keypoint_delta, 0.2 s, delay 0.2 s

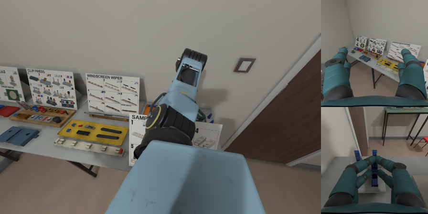R 275 546 462, 90 41 -14, -15 0 -99, 0, tips 19 -3 130, 19 6 131, -19 13 131, -19 -12 131. L -421 123 -150, -48 7 88, 88 6 47, 112, tips 19 66 131, 19 -66 131, -19 -66 131, -19 66 131. Base. Head -80 44. Camera 640, 0 70 72, 100 0 0

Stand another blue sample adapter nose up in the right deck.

R480531503516445498516445498t500518489i500471480m500469482r500531482 L500500500t500500500r500500500
